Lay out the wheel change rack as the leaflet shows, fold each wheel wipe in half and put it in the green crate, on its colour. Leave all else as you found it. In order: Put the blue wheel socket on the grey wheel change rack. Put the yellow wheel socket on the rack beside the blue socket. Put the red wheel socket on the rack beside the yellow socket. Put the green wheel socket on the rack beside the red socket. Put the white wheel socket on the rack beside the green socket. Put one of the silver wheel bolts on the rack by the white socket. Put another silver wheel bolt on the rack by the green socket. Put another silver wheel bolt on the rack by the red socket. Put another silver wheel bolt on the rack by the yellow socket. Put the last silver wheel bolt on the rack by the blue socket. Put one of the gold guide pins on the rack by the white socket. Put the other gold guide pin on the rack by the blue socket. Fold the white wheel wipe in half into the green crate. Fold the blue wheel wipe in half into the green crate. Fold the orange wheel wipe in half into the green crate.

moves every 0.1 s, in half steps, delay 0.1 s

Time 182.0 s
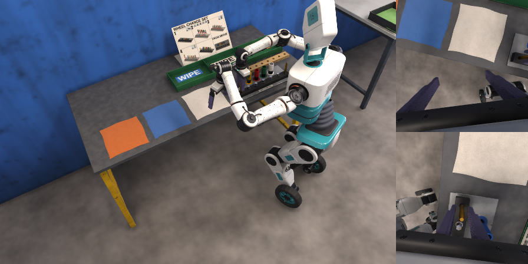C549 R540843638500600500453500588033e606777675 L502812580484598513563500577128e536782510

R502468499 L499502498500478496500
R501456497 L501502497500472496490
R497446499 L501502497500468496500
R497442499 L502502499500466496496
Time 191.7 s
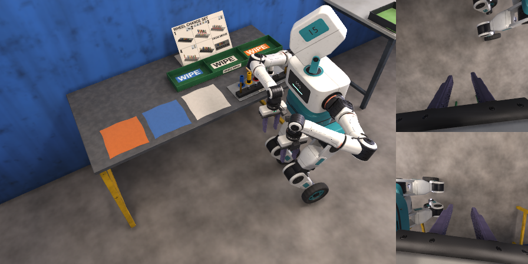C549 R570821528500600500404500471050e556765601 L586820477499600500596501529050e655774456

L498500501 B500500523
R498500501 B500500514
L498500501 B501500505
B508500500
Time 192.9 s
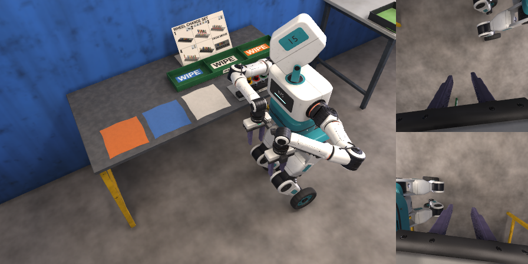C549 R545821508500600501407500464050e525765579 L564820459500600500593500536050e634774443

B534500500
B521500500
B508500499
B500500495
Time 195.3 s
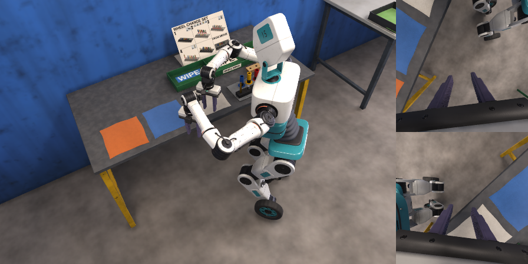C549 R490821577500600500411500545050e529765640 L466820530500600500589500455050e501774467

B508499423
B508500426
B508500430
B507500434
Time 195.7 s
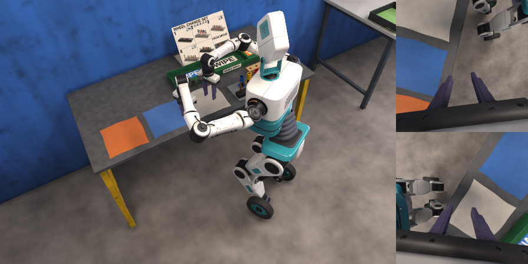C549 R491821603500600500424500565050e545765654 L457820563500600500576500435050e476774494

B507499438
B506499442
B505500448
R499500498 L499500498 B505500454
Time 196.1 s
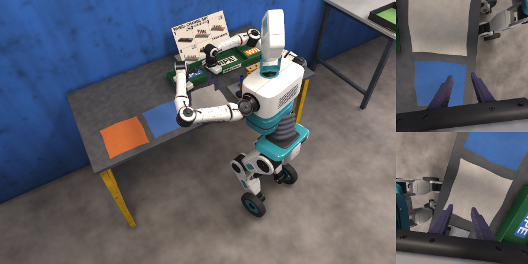C549 R497821623500600500438500579050e559765663 L455820591500600500562500421050e460774519

B504500461
B504500467
B503500473
R499500498500498500500 L499500498500498500500 B502500481
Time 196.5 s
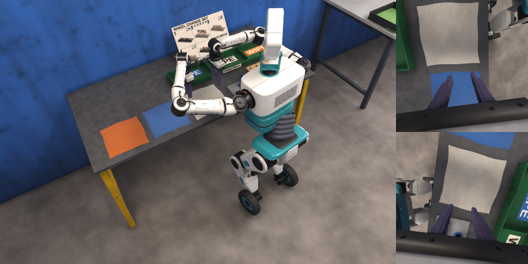C549 R502821635500600500449500586050e569765667 L457820608500600500551500414050e453774536

B501500488
L501500497
hold
hold
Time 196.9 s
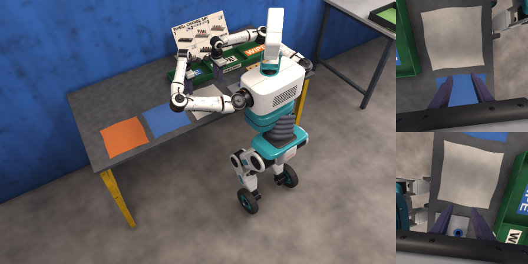C549 R504821639500600500451500587050e572765668 L458820613500600500549500413050e451774542

hold
hold
R502514504 L499516503
R503530505500502500500 L501532506
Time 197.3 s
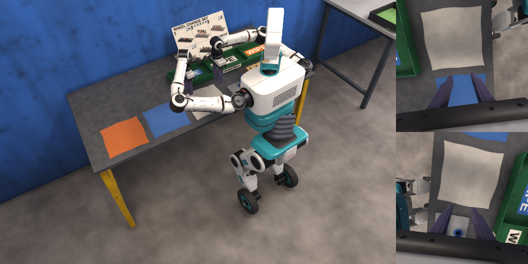C549 R504822639500600500451500587050e572765668 L458820613500600500549500413050e451774542

R504546507 L501550511500502500500
R505558509500502500500 L501562511500504500500
R505570511500504500500 L502570513
R507576510 L503574514500502500500
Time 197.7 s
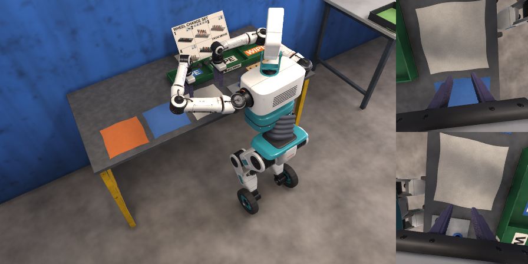C549 R505833640500600500453500588050e573770671 L458832615500600500547500412050e450777542

R507572510500502500500 L503572514502504499500
R505562509 L502566513
R503552505500502500500 L504558507
R504546503 L503548505e498506505
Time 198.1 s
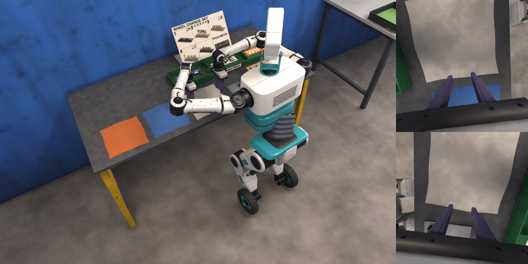C549 R506848642501600500454500589050e574777674 L459848618500600500546500411050e449782544

R501538502 L501536502
R498530501 L503528501
R498522501 L503522501500500500500
R498514501 L500514500
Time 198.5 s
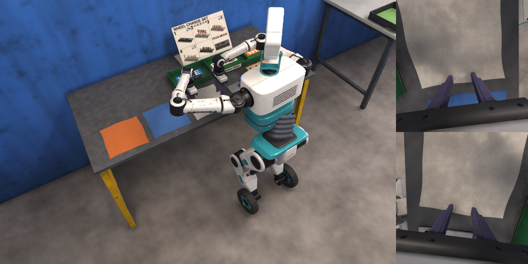C549 R507856643501600500455500589050e574782675 L459856619500600500546500411050e449783544

L498508501
hold
R500500500
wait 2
R500502500 L500502500
R500506500 L500504500
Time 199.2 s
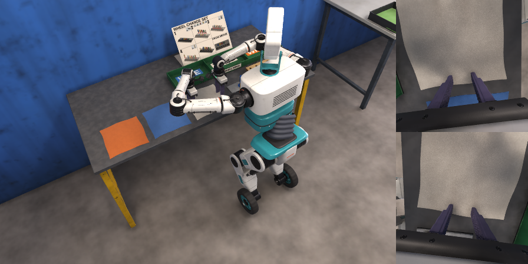C549 R506857643501600500455500589050e573783675 L459857619500600500546500411050e449784545

R500506500 L500506500
R500506500 L500506500
R500506500 L500506500
R500506500 L500508500
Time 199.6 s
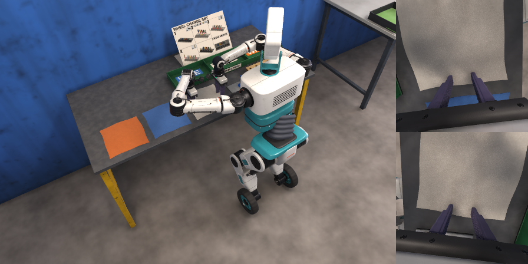C549 R506859643501600500455500589050e573783675 L459859619500600500546500411050e449784545

R500508500
L500508500
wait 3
R500508500500500500495 L500508500500500500495
R500506500 L500506500
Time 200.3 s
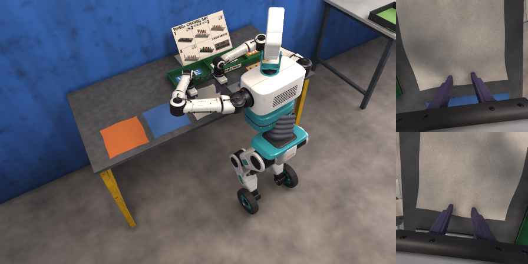C549 R506859643500600500455500589050e573783675 L459859619500600500546500411050e449784545

hold
hold
hold
hold
R500506500500500500494 L500508500499500498494
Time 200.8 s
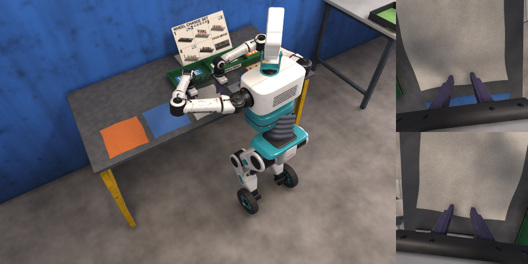C549 R506859643500600500455500589045e573783675 L459859619500600500546500411046e449784545

hold
L500506500
R500508500
R500508500500500500494 L500508500500500500495
hold
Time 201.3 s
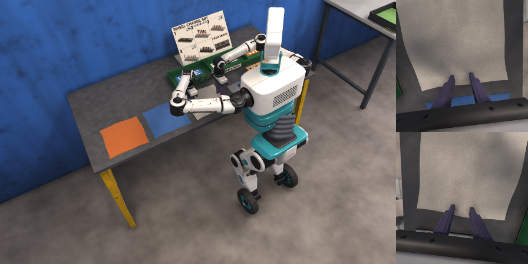C549 R506859643500600500455500589040e573783675 L459859619500600500546500411040e449784545

R499506503 L501506497
hold
R501506502500500500495 L501508497499500498494
hold
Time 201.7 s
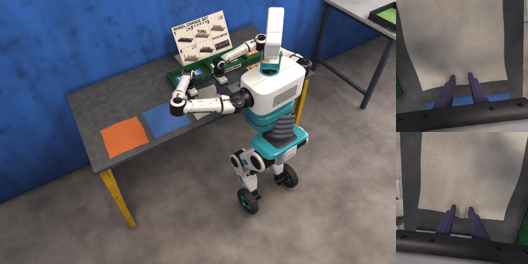C549 R506859643500600500455500589034e573783675 L459859619500600500546500411035e449784545

hold
R500508500
R500508500500500500494 L500506500500500500495
hold
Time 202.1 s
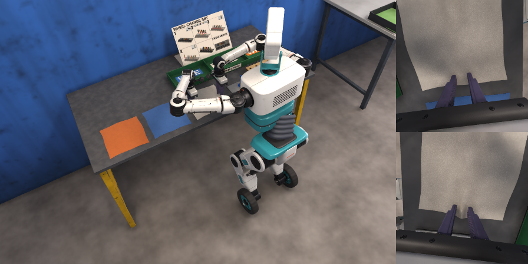C549 R506859643500600500455500589025e574783676 L459859619500600500546500411025e449784545

R501506502 L500508500
hold
R500508500499500498495 L499508498500500500494
hold
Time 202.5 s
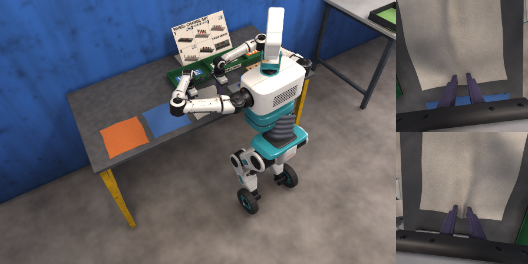C549 R506859643499600500455500589020e574783676 L459859619500600500546500411020e449784545

L500506500
R502506499
R502506499499500498494 L500508500499500498495
R502508499
hold
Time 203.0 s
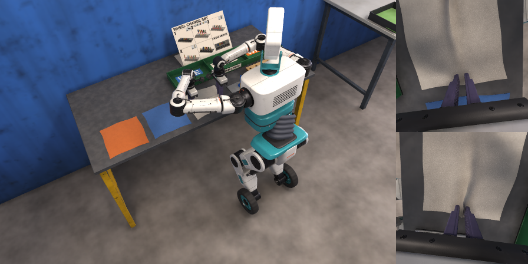C549 R506859643500600500455500589015e574783676 L459859619500600500546500411016e449784545

L499506498
R502506499501500497495 L499506498500500500495
hold
R503508496499500498497 L498508501500500500497
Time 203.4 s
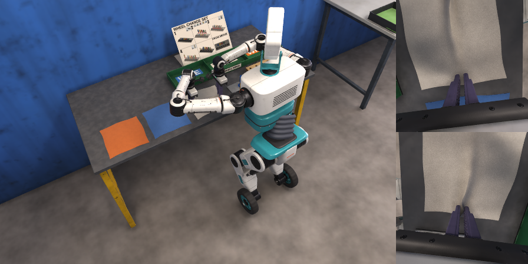C549 R506859643500600501455499589010e574783676 L459859619500600500546500411011e449784545

hold
R504508498499498498497 L500506500500500500497
hold
R504508498499500498500 L499508498
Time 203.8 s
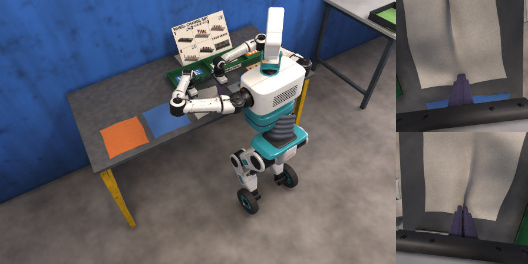C549 R506859643499600500455499589002e574783676 L459859619500600500546501411000e449784545

hold
hold
R504506498499500498490 L499506498
hold
R504508498 L499508498
hold
hold
hold
hold
L499506498
hold
L499508498
hold
hold
hold
hold
hold
L499506498
hold
L499508498
R504506498
hold
R504508498
hold
L499506498
hold
L499508498
hold
hold
hold
hold
hold
hold
hold
L499506498
hold
L499508498
R504506498
hold
R504508498
hold
L499506498
hold
L499508498
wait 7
L499506498
hold
hold
L499500498
L499494498
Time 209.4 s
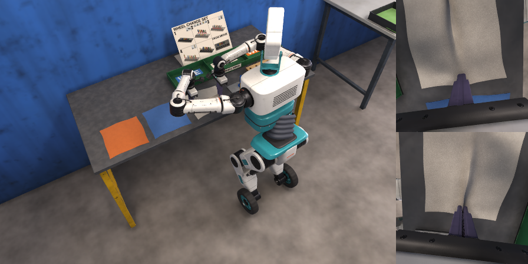C549 R506859643499600500455499589002e574783676 L459859619500600501545501411000e449785545

L499488498
L500484500500500500540
L505488502498500501540
L508494503497502499540
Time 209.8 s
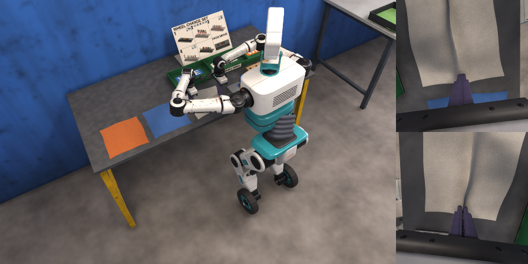C549 R506859643499600500455499589002e574783676 L459856619500600500546500411000e449784544

L506498504499502498540
L501502502500500500531
L500508500
L502512499
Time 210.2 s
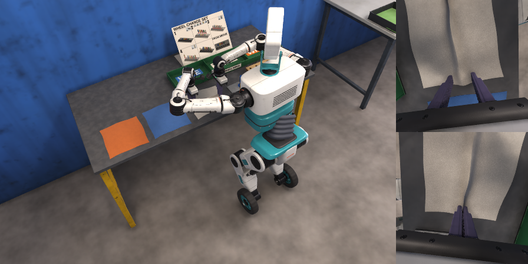C549 R506859643499600500455499589002e574783676 L460856619500600499545500411050e449784546

L503512501
L501510502
L500506500
hold
